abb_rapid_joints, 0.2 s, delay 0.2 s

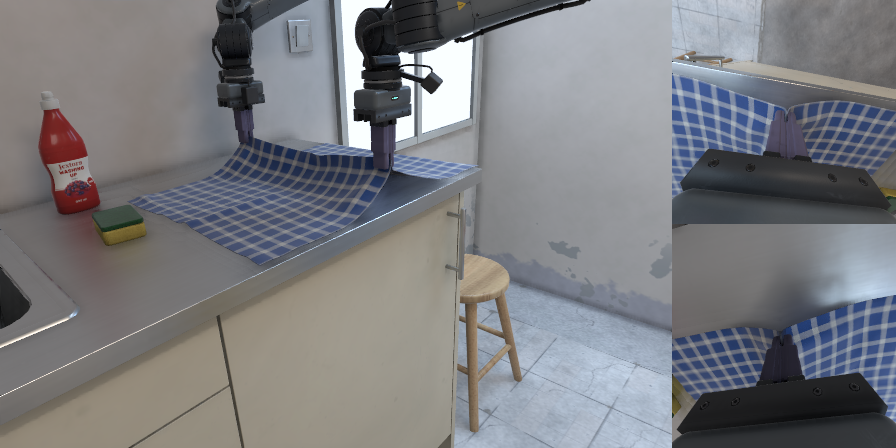R joints 35 16 -40 52 -62 -53 -39, 516 -181 987, 2 1 -100, -82 -58 -2, 3. L joints -17 14 -19 104 -38 -81 6, 274 153 987, 2 1 -100, 81 58 3, 3. Torso joints 755. Base. Camera 472 935 1203, -12 -92 -38, -98 16 -7
T_ROB_R: MoveAbsJ [35.0,15.6,-40.1,51.8,-62.5,-53.0,-38.6], vmax, fine, tool0;
T_ROB_R: g_MoveTo 3.0;
T_ROB_L: MoveAbsJ [-16.8,13.9,-19.5,104.0,-37.8,-80.6,6.1], vmax, fine, tool0;
T_ROB_L: g_MoveTo 3.0;
Set_torso [755.0];
Set_base [0.0,0.0,0.0];

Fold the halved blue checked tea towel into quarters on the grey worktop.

T_ROB_R: MoveAbsJ [35.2,16.6,-35.5,63.9,-69.0,-54.0,-30.9], vmax, fine, tool0;
T_ROB_R: g_MoveTo 6.3;
T_ROB_L: MoveAbsJ [-17.6,15.9,-16.2,116.3,-38.7,-88.9,5.8], vmax, fine, tool0;
T_ROB_L: g_MoveTo 6.0;
Set_base [0.2,0.1,0.0];
